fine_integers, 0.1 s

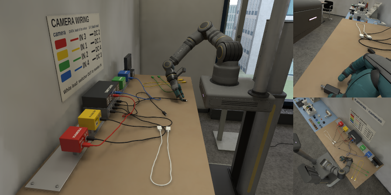R 275 -8 23, -56 13 -82, 22 98 1, 17, tips 13 19 104, 13 60 105, 5 37 62. Base. Camera 331 1072 495, 13 -90 -41, -99 -14 1
27478,-810,2298,-2788,-25194,-957,1713,1261,1872,10402,1301,6020,10530,529,3669,6249,0,0,0

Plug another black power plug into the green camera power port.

27236,-848,1178,-2731,-25129,-882,1717,1242,1853,10402,1287,5939,10500,514,3687,6238,1,4,0
